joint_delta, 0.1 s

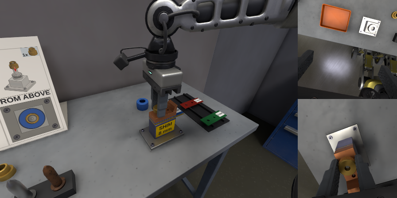R joints 143 49 -125 119 -57 83 155, 352 -202 106, 0 1 -100, 99 -13 0, 26. L joints 5 143 18 79 143 -115 8, 299 373 348, 0 0 -100, 0 -100 0, 110. Torso joints 245. Base. Head -29 33. Camera 118 -43 319, 73 -41 -54, -49 -87 0

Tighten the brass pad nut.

R501495499495502503510474 B500500500 E500500
